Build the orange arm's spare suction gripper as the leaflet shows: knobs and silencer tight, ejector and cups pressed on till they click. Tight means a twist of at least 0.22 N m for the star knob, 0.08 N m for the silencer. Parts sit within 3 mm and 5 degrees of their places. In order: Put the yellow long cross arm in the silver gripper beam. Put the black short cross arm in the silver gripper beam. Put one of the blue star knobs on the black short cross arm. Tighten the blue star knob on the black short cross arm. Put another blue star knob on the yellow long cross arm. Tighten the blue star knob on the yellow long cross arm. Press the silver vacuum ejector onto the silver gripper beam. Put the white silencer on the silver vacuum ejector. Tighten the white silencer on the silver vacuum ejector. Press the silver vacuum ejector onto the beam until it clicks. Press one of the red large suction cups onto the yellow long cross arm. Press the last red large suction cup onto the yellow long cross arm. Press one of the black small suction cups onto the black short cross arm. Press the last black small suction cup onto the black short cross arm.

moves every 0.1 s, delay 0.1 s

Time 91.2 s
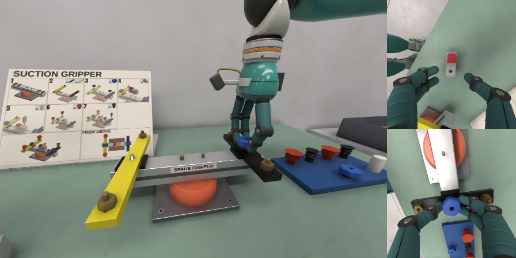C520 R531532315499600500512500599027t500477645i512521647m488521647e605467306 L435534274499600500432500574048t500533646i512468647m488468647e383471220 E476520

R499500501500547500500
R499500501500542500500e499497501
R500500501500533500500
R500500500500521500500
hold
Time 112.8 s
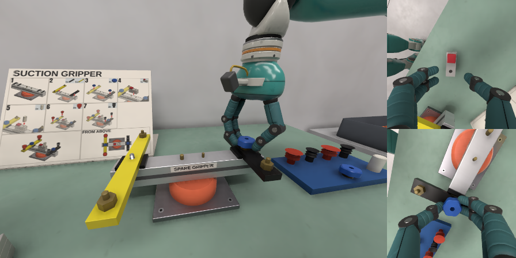C520 R531532315500600500439500579026t500478645i512520646m488522647e606467306 L435534274499600500432500574048t500533646i512468647m488468647e383471220 E476520

hold
hold
R501499502500504500500
R501499502500507500500
R501499502501511500500i500484494m500478491
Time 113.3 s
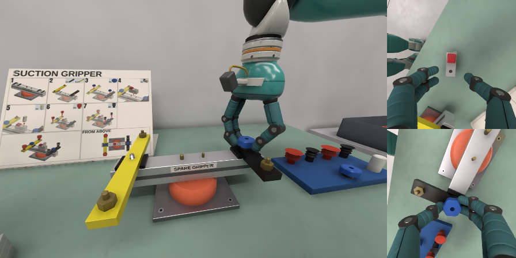C520 R531532314500600499441500581026t500478645i512520646m488522647e606467306 L435534274499600500432500574048t500533646i512468647m488468647e383471220 E476520

R501499502501513500500
R501499502500514500500
R501499502500514500500
R501499502500512500500e501495499
R502499502500510499500
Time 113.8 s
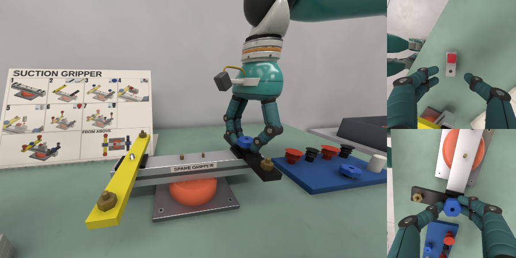C520 R531532314499600499457500590026t500478645i512519646m488522647e606467306 L435534274499600500432500574048t500533646i512468647m488468647e383471220 E476520

hold
hold
Ri500487495m500476491
hold
R503499502501502500500
R503499503501504500500
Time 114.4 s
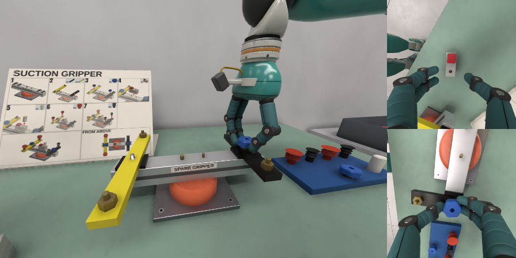C520 R531532314499600500463500593025t500478645i512518646m488523647e605467306 L435534274499600500432500574048t500533646i512468647m488468647e383471220 E476520

R503499503500507499500
R504499502500510499500
R504499502500512500500
R504499502500513500500
R505499502500513499500
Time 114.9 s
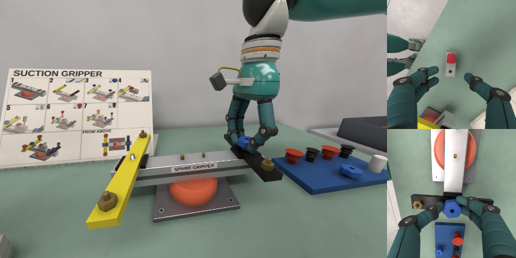C520 R531532314499600499475500597024t500478645i512516645m488523647e606467306 L435534274499600500432500574048t500533646i512468647m488468647e383471220 E476520

R505499502501511499500i500490496m500475490
R505499502501509499500
R506499502500506499500
R506499502500504499500
hold
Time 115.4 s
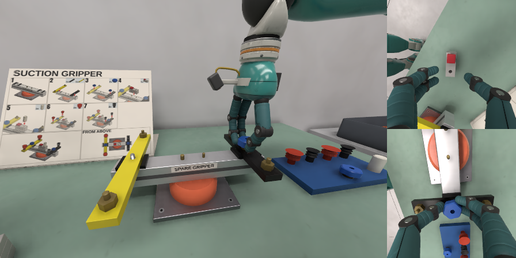C520 R530532314499600500486500599024t500479645i512515645m488524647e605467306 L435534274499600500432500574048t500533646i512468647m488468647e383471220 E476520

Ri500492497m500474490
Rt500518493i500494497m500480493
Rt500506498i500498499m500493498
Rt500499500i500501500m500501500
Rt500498500i500502500m500502500
Rt500497500i500504500m500503500
Rt500496500i500505500m500504500
Rt500490500i500516500m500508500
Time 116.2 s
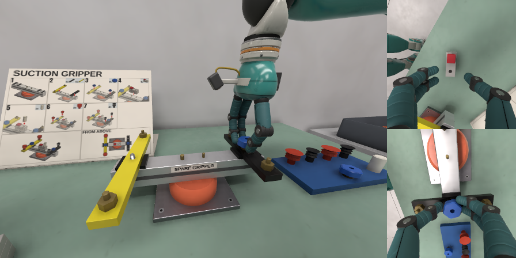C520 R531531315499600500488500599032t500474645i512519646m488528647e606467306 L435534274499600500432500574048t500533646i512468647m488468647e383471220 E476520

Ri500517500m500505499
Rt500495500
Ri500504500
hold
hold
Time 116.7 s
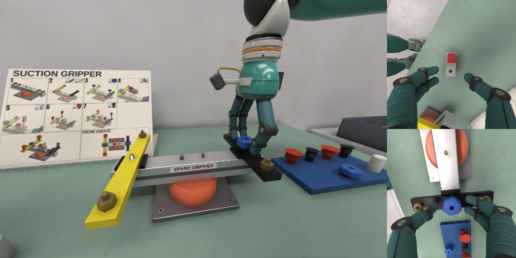C520 R531531315500600500489500599049t500467645i512534646m488532646e606466306 L435534274499600500432500574048t500533646i512468647m488468647e383471220 E476520

hold
R500492500500497500500
R500484500500492500500
R502479501500488500500
R506479501500485500500
R513483501500483500500
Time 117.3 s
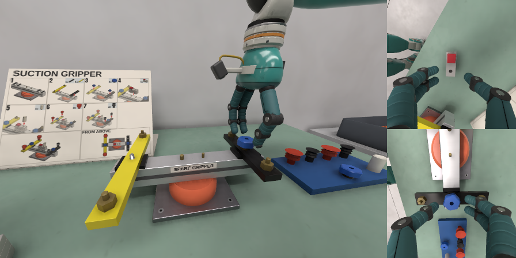C520 R532526315500600500479500598049t500467645i512533646m488532646e606464305 L435534274499600500432500574048t500533646i512468647m488468647e383471220 E476520

R520490500500482500500
R525497500500483500500
R526500501500483500500
R527502501500483499500
R526503500500483499500
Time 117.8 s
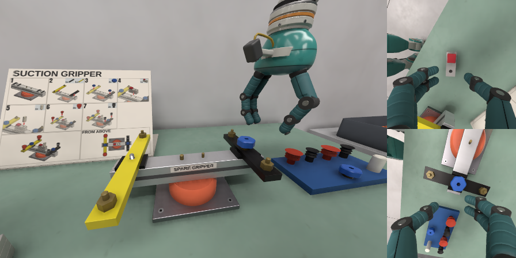C520 R544521315499600500446500584049t500467645i512533646m488532646e618460296 L435534274499600500432500574048t500533646i512468647m488468647e383471220 E476520

R526503500500483500500
R526502500500483500500
R526502500500482500500
R526502500500482500500
R526503500500483500500
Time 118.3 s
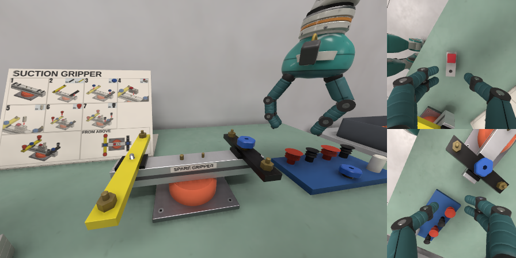C520 R557522315500600500424500565049t500467645i512533646m488532646e626456287 L435534274499600500432500574048t500533646i512468647m488468647e383471220 E476520

R526503500500483500500
R526502500500483500500
R526502501500483499500
R526502501500483499500
R525503501500482500500
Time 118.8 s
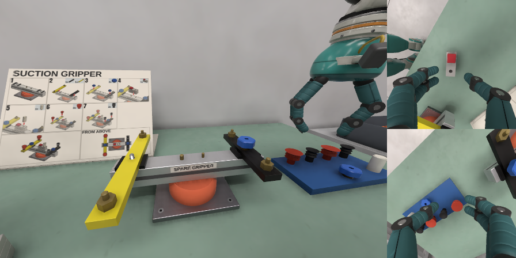C520 R571524315500600500407500538049t500467645i512533646m488532646e632451275 L435534274499600500432500574048t500533646i512468647m488468647e383471220 E476520

R526503500500482500500
R526504499500483500500
R526506499500483500500
R525509499500483500500
R521514500500484499500
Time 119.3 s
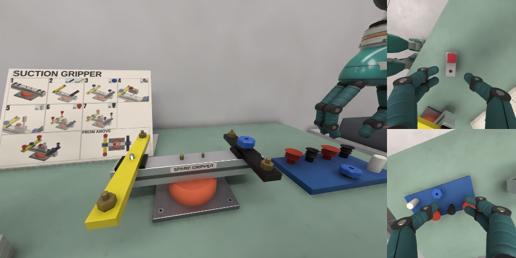C520 R585526315500600500400500506049t500467645i512533646m488532646e636446265 L435534274499600500432500574048t500533646i512468647m488468647e383471220 E476520

R518520501500485499500
R513527501500486500500
R510531500500487500500
R508528500500490500500
R507521501500493500500
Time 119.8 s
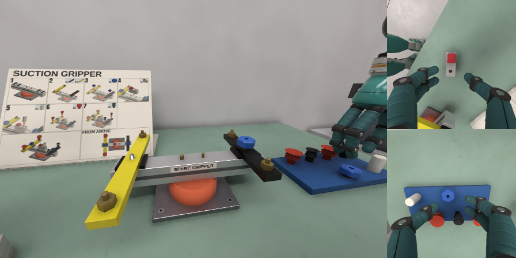C520 R593538315500600500402500479049t500467645i512533646m488532646e636446264 L435534274499600500432500574048t500533646i512468647m488468647e383471220 E476520

R504511501
hold
hold
hold
R500500500500499500500
hold
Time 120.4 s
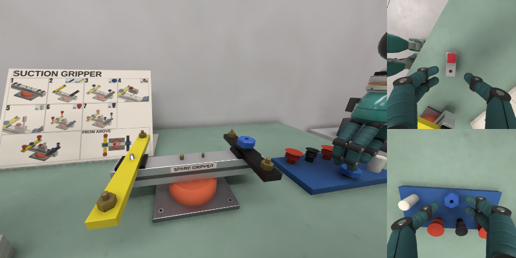C520 R595544316500600500404500472049t500467645i512533646m488532646e636447266 L435534274499600500432500574048t500533646i512468647m488468647e383471220 E476520

hold
R500501500t500503500i500497500m500497500
R500503500i500498500m500498500
R501507500501501500500m500498500
R501509499t500504500i500497500m500497500
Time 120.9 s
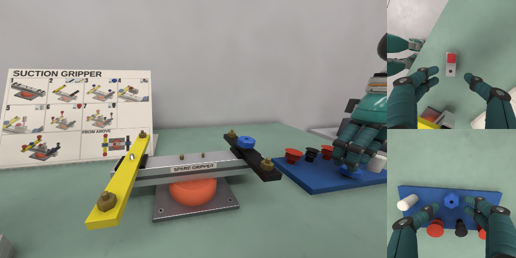C520 R595545316500600500404500472045t500469645i512531646m488531646e636448266 L435534274499600500432500574048t500533646i512468647m488468647e383471220 E476520

R501509499t500509498i500493499m500493499
R500509500t500502500i500499500m500499500
R500507501t500497501i500501501
R500505500m500503501
hold
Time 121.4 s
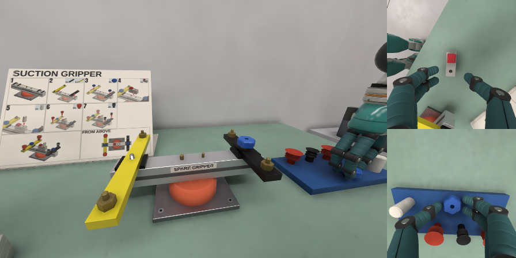C520 R596549316500600500404500473040t500472645i512529646m488528646e636449268 L435534274499600500432500574048t500533646i512468647m488468647e383471220 E476520

R500501500
Rt500505500i500495500m500496500
Rm500495500
Rt500506500i500494500m500495500
Rt500506500i500494500m500495500
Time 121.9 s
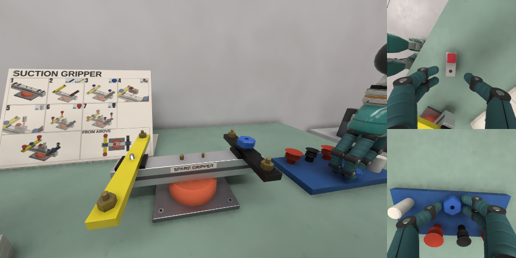C520 R596550316500600500404500473034t500475646i512525647m488525647e636449268 L435534274499600500432500574048t500533646i512468647m488468647e383471220 E476520

Rt500506500i500495500m500495500
Rt500501500i500499500m500495500
Rt500506498i500495499m500496499
Rt500513495i500490497m500492497
Rt500518493i500486495m500488496
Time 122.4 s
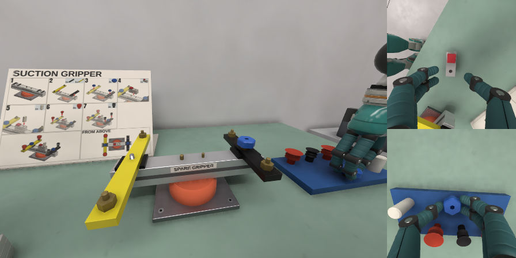C520 R596550316500600500404500473029t500477646i512523647m488523647e636449268 L435534274499600500432500574048t500533646i512468647m488468647e383471220 E476520

Rm500488496
Rt500517494m500487496
hold
Ri500487496
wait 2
R500498500
R500496500
